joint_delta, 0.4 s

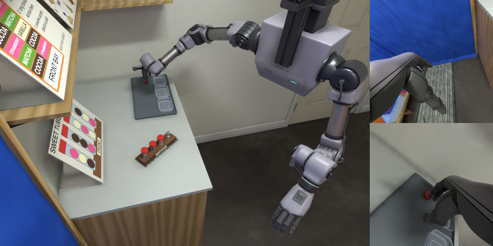R joints -26 71 76 42 -74 119, 233 -797 67, 1 1 -100, -50 -87 -1, 43, tips 15 18 124, 23 76 125, 5 76 125, -11 40 66, -27 38 59. L joints 4 14 127 11 -93 8, 457 313 154, 0 0 -100, -100 0 0, 96, tips 15 12 123, 26 -105 124, 5 -106 125, -16 -106 122, -40 -102 103. Torso joints 619. Base. Camera 1023 393 1040, -50 -52 -70, -72 69 0

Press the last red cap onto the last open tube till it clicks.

R607436333443556361501t500499500i500500500m500500500r500500500l500500500 L500499500499500499500 B500500500
